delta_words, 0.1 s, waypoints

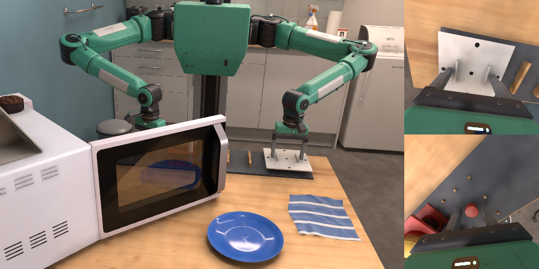R -168 601 1211, 1 100 0, -82 0 57, 48. L 337 589 1172, -1 100 0, -100 -1 8, 94. Base. Camera 634, 2 41 91, 100 -4 0

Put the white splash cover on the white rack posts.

R up 1 tipaway 0 L down 2 tipaway 0 B500501500
